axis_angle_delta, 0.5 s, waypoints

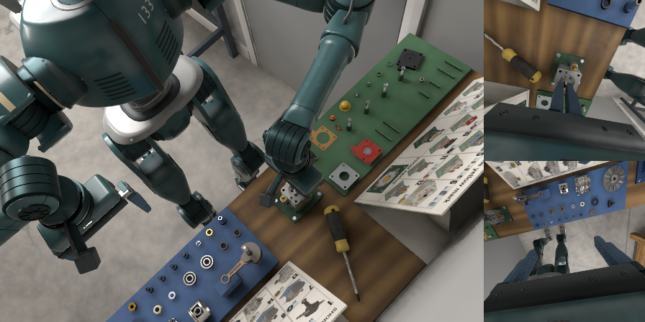R 348 -230 298, 0 0 -100, 0 -100 0, 110. L 447 72 94, 0 0 -100, -100 0 0, 6. Base. Camera 692 -94 888, -42 14 -89, 66 72 -20

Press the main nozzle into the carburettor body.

right position: 0.0 0.0 0.0
left position: 0.1 -0.6 -0.8; rotation: -0.79 -0.61 -0.03 0.3; gripper: 0.0
base: 0.0 0.0 0.0
